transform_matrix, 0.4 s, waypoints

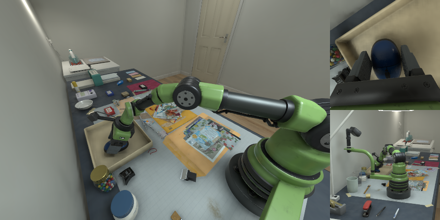R 410 320 51, 20 53 -83, 94 -35 0, 59. Camera 68 326 421, 63 -50 -60, -62 -79 0
matrix: 0.285 0.938 0.197 0.410 0.777 -0.346 0.526 0.320 0.562 0.003 -0.827 0.051; gripper: 0.059

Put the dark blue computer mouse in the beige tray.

matrix: 0.290 0.937 0.195 0.410 0.776 -0.349 0.525 0.321 0.560 0.000 -0.829 0.033; gripper: 0.076
